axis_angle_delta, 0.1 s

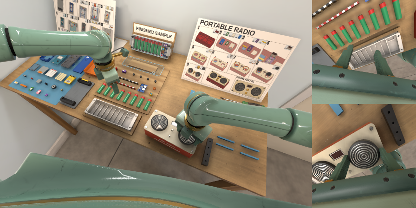R 325 -74 88, 1 -1 -100, -56 -83 0, 71. L 468 256 140, 1 0 -100, -79 -62 -1, 50. Base. Camera 109 12 638, 52 9 -85, 17 -99 0

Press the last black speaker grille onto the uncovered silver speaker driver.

right position: 0.0 0.0 -0.8; rotation: 0.96 0.23 0.18 0.1; gripper: 6.1
left position: 0.0 0.0 0.0
